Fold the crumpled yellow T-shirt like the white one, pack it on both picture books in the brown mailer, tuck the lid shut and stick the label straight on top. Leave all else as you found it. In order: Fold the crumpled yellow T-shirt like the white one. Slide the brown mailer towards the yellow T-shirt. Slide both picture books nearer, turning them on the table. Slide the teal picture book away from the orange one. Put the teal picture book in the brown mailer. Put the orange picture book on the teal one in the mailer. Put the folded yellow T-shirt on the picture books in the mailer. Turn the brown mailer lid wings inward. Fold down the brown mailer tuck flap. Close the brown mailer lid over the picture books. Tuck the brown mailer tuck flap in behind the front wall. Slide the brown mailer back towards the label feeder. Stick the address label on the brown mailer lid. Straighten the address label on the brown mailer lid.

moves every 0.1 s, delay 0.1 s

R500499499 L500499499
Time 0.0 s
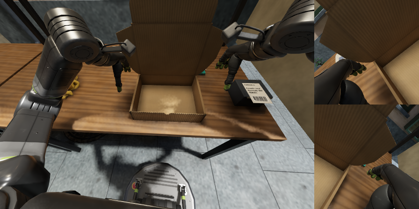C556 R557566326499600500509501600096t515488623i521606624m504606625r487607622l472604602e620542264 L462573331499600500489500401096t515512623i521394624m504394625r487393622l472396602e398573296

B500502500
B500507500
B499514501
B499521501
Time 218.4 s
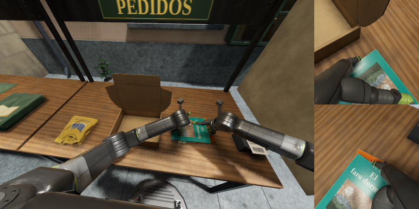C546 R564644342436567538577560524096t515463606i525636606m503644610r484639604l465620590e624580260 L539645344570567524571439464096t580510604i525364606m504357612r483364607l464382591e452613296

R503497497501495513500m502495505r499490508 L495495497499505488500m500501500r500499498l500497496
R502497498501495513500m501495505r498493506 L495495498499505488500m500498497r500497497l501498498
R501496498501495512500m500495504r498495505 L495494498499505489500m500496495r500498497l500498498
R500495498501495511500m498496502r497496504 L495493499499504491500m500497496r500500499l500499499
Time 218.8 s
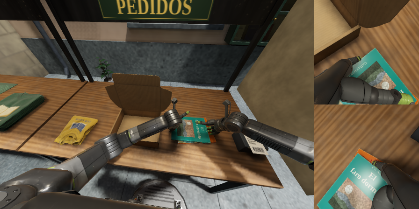C546 R566641341427559534568568528096t515463606i525636606m506642613r484634607l465620590e627577255 L537643343579558519560430461096t580510604i525364606m504356611r484363605l464380589e444615295

R499494498501497509500m497501498r497498502 L495492499499503493500m500501500r500503502l500501501
R499492499m496504495r497500500 L497491499m500507505r500507507
R498492499m497504495r499503497 L499492499m500510509r500505505
R498492499m499502497r502503497 L500492499m500508507r500504505l500501501
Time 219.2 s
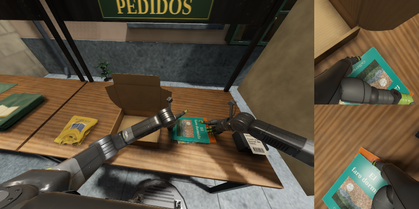C546 R567639340420552532560574531096t515463606i525636606m503643611r481635607l465620590e629576252 L536641343584552515553425460096t580510604i525364606m504354607r483361603l464380589e440616293

Rm502499501r505502498 Lm501505505r501504505
R498497499m502498503r507500499 Lm501505505r501504504
Rm502498503r506498500 Lm501504504r501501500
Rm502496504r500497502 Lm500502502r500496495
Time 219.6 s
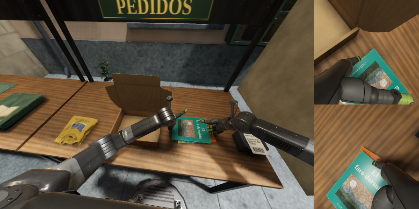C546 R567637340420551532559575531096t515463606i525636606m503645609r486639604l465620590e629575252 L536639343585551515552425460096t580510604i525364606m505360613r484365609l464381590e440615294

Rm503494506r497498502 L500499500m500499499r500496495
R500499500500499500500m504492507r496499502 Lm499496497
R504497500501497500500m504490508r497500501 L497498499500500500500m499495495r500500501
R510495500501494499500r496500501 L494497497500499501500m499495495r500501502
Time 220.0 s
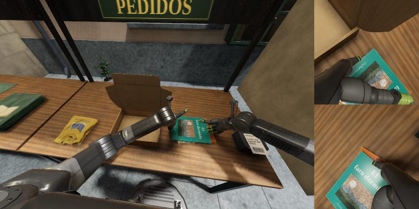C546 R567637340420551532559575531096t515463606i525636606m505644612r486636606l465620590e629575252 L536639343585551515553425460096t580510604i525364606m504358613r484363604l464381590e440615294

R516495498500493498500m499497502r498500500 L493496494500498502500m499498497
R520495496500492496500m497504496r500500499 L494497489501498503500m500501501
R516498486500495495500m497507495r501500500 L496499481501498505500m500503503e501501499
R511501476500499494500m498506495 L499502474501498506500m501503503
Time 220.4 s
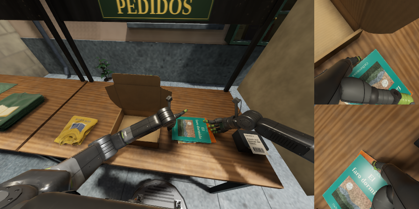C546 R572636339419552525558573536096t515463606i525636606m506637617r483636606l465620590e630573249 L534638341583553517555426461096t580510604i525364606m503355609r484363606l464381590e439616293

R505505467500502494500 L501504472501497506500
R502507467500503494500 L503507473500497505500
R500510475500502495500 L503508482500498504500
R498511487500502496500 L503509490500499503500
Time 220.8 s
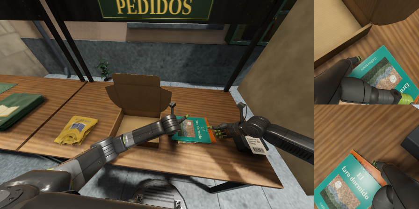C546 R576638329423559525564568536096t515463606i525636606m504642612r483636606l465620590e632570242 L534640332578559520562431462096t580510604i525364606m504357612r484363606l464381590e441617292

R496512495500501497500 L503508497500499502500
R495511499500501498500e499502505 L503507499
R496508500500501498500 L503504499500499501500
R497503501 L504502498500499501500
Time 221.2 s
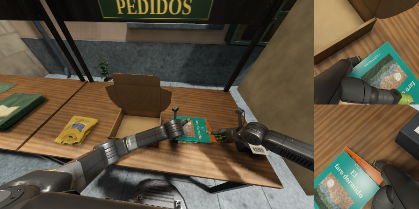C546 R575643326426562527567565535096t515463606i525636606m504642612r483636607l465620590e632571241 L536643329576562521564433463096t580510604i525364606m504357612r484363606l464381590e444619290

R497500500 L506499497500498501500
R497500500 L508499496500497501500
R497500500 L509499496500496501500e513497500
R496500500 L510499495500496501500r499501500
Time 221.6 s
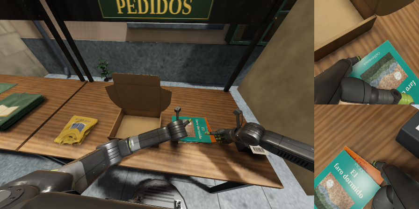C546 R575644326427562527568565534096t515463606i525636606m504642612r483636607l465620590e632571243 L538644329574563523566434464096t580510604i525364606m504357611r484363606l464381590e447619290

R496500500500500499500r501500499 L510499496500497500500m499501501r499499499
R496500500 L510500495500497500500r499500499
R496499500 L510500495500496501500r500501500e514498501
R496499500 L510500495500496501500m500502501e514495504
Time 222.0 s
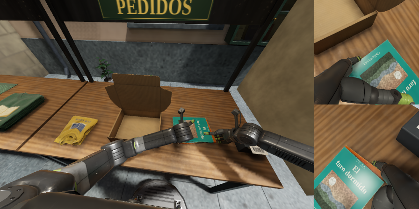C546 R574645326427563527569564534096t515463606i525636606m504643612r484636606l465620590e632571244 L542644327573563526568435468096t580510604i525364606m504357611r483363605l464381590e452618290

R496499500r499500501 L509500496m500502501e511494506
R496499500m500499501r499498503 L507500497500498500500m501502501e509494505
R496499500500500500500m500498502r499496505 L506499497500498500500e507493505
Rm501496503r499495505 L504499498e506493506
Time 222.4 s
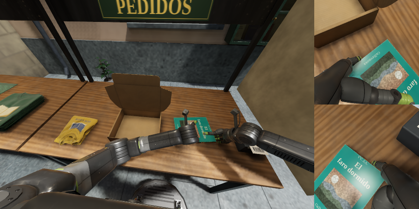C546 R573644326428563528569564534096t515463606i525636606m504644611r484637605l465620590e631572244 L546645326571564529571436470096t580510604i525364606m504358612r483364606l464381590e456616291

Rm501495504r500494505 L502500499500499500500m501500501e503495504
Rm501494505r500498501 Lm500502503r501502503
R496499499m501494504r500502497 Lm499503504r501504505
R496499499500500501500r500504495 Lm498505504
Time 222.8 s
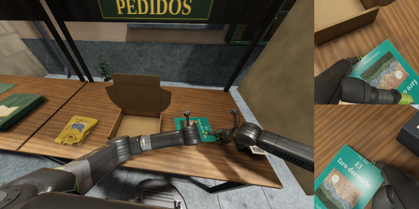C546 R573645326428564528570563534096t515463606i525636606m504642612r483636607l465620590e631572244 L547645325570565530571436471096t580510604i525364606m505356611r484363605l464381590e457615293

Rm501495504r501503496 Lm497506504
Rr501499500 Lm497503501r500504503
Rr501497503 Lm497501500r499502501
R496500499m500493505 L502499499m498501499r499499498
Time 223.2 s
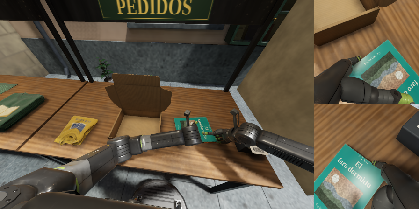C546 R573645326428564528570563534096t515463606i525636606m505643611r484639602l465620590e632572244 L547645325570565530572437472096t580510604i525364606m504358613r484364607l464381590e457615293

Rm500492506 Lm499500499r499498497
Rr499498503 Lm501501500r499498497
Rm499492506r499496504 L500499500m502502502r499500500
Rr499495505 Lm504504505r500502502
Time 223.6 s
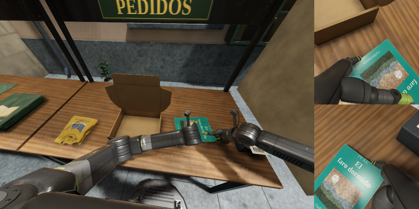C546 R573645326429564528570563534096t515463606i525636606m505643612r484637605l465620590e631572244 L547645325570565530572436471096t580510604i525364606m503356610r483362604l464381590e457615293

Rm498493504r499494505 Lr501505505
Rm498494503 Lm504504505r501505505
Rm499496503r500497502 Lm503507506r501504505 B499500500
Rm499497502r500500499 Lm501509507r500504505 B493500500
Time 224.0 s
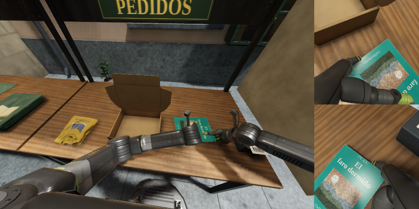C546 R573645326429564528570563534096t515463606i525636606m504641612r483636607l465620590e631572244 L547645325570565530572436472096t580510604i525364606m505356611r484363605l464381590e457615293

R495499499m500498502r501502497 Lm499506505r500506506 B483500499
Rm500498502 Lm496504503r498504503 B470500499
Rm500497504r499499500 Lm493501500r495496496 B458501499
Rm499495506r498496503 L501498493m491497496r493496496 B448501499
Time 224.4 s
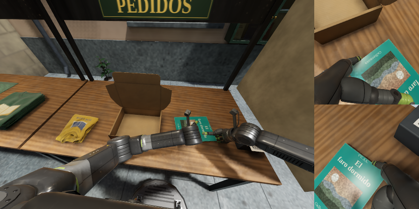C547 R572645325429564528570563534096t515463606i525636606m505645610r485639603l465620590e631572242 L547645324569566530572437472096t580510604i525364606m506358613r486364608l464381590e457614290

Rm498492507r497494506 Lm492496495r493496495 B441501498
Rm497491506r497496505 Lm494498496r495496495 B438501498
Rm496498501r499496505 Lm499502500r499496495 B438501498
Rm497501498r501496504 Lm505507505r500497496 B440501498
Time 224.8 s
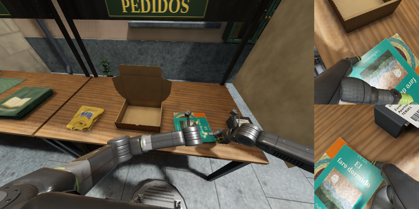C546 R572645326428564528570563534096t515463606i525636606m504642613r482636606l465620590e631572245 L547645325570565530572437471096t580510604i525364606m499353607r479359602l464381590e458615293

Rm499502497r503497502 Lm510509508 B447500499
Rm502504495r505499500 Lm510506506 B454500499
Rm505502497r505501498 Lm510505505 B465500499
Rm505500500r505500499 Lm506505505r499497496 B477501499
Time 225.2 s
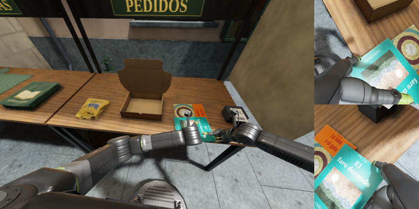C546 R572645327428564528570563534096t515463606i525636606m502644610r484637606l465620590e632572246 L547645326570565530572436471096t580510605i525364606m507355609r479358601l464381590e458615294

Rm501498503r502498501 Lm500504505
Rm499495505r498494504 Lm492505505
Rm497495506r495492507 Lm490508507
Rm497493506r492493507 Lm490510508
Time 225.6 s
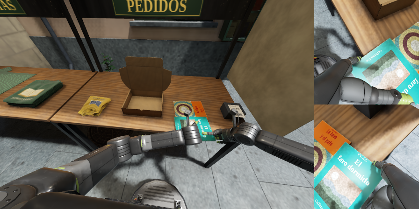C546 R572645327428564528569564534096t515463606i525636606m505645609r487638604l465620590e631573246 L547645326570565530571436472096t580510605i525364606m509355610r479358601l464381590e458615294

Rm498492507r493495505 Lm490510507
Rm500492506r495495505 Lm493508505
Rm501494504r501495504 Lm498505504
Rm504497501r506496504 Lm507504503
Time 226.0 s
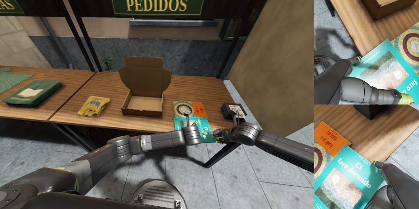C546 R572645326429564528570563534096t515463606i525636606m502642613r479636607l465620590e631572244 L547645326569565531572437472096t580510605i525364606m497356611r479358601l464381590e458615293

Rm506500499r510499500 Lm510505504
Rm507501498r510502497 Lm510505504
Rm504501498r509504495 Lm510508506
Rm499500500r505502496 Lm508510507
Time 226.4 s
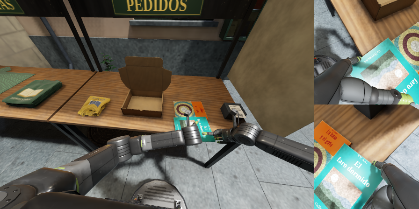C546 R572645326428564528570563534096t515463606i525636606m508643611r486637605l465620590e631572244 L547645325570565530572436472096t580510605i525364606m505354609r479358601l464381590e458615293

R500499499500500500500m494498503r499500500 L499499499500500500500m504511508
Rm490495506r491496504 Lm497511508
Rm490493506r491495506 Lm490510507r499497496
Rm491489508r491495506 Lm490508505
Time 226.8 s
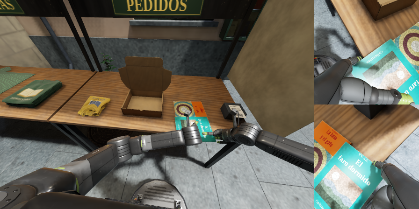C546 R572645326428564528570563534096t515463606i525636606m504646609r488639603l465620590e631572244 L547645325569565530572436472096t580510605i525364606m510359613r479358601l464381590e458615293

Rm495488508r491494505 Lm490506504
Rm501489508r495492506 Lm493504502
R496499499m509490507r501494504 Lm498502502
Rm510492506r509497502 Lm505503502
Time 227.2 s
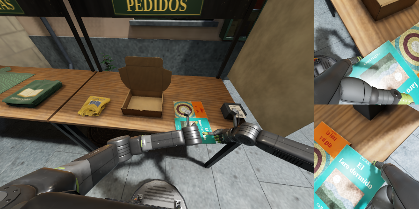C546 R573645326429565528570563534096t515463606i525636606m496641613r477635607l465620590e631572244 L547645325569566530572437472096t580510605i525364606m498358612r478358601l464381590e458615293

Rm510495503r510499500 Lm510505504
Rm510499500r510502498 Lm510508507
Rm508501498r509504496 Lm510510508
Rm504503497r504506495 Lm508510508
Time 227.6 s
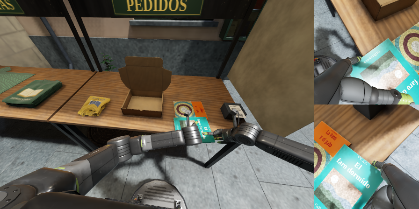C546 R572645326429564528570563533096t515463606i525636606m508640613r487634607l465620590e631572244 L547645325569566530572437472096t580510605i525364606m505355609r478358601l464381590e458615293

Rm496503498r497504497 Lm504511508
Rm490500501r490501500 Lm497510507
Rm490497504r492498502 Lm490503502
R500500500m490495505r497497503 L498500500m490497497
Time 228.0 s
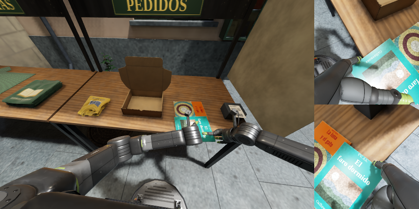C546 R572645326428564528570563534096t515463606i525636606m508646609r487640603l465620590e631572245 L547645325569565530572437472096t580510605i525364606m512363616r478358601l464381590e458615293

R504499500m491492506r499494505 L494500499m490494494
R507498500m494490508r500492506 L489499499m490492493
R511497498m497490507r501494505 L482498499m489489490e487508494
R512494497m506495503r501500500 L479493499m496494495e486511491
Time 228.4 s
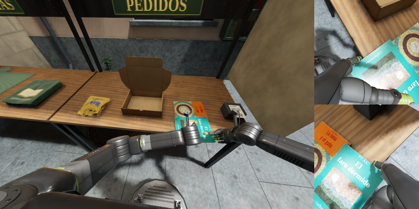C546 R574645326428564528570563534096t515463606i525636606m497640614r483634608l465620590e631572244 L545645325569565530572437471096t580510605i525364606m502359612r478358601l464381590e456615293

R512490494m510502497r501504497 L479490496m504500501
R511487491m507507495r500504497 L481488495m507504504
R508485489m502507495 L484487495m506504504
R505486489 L486488496
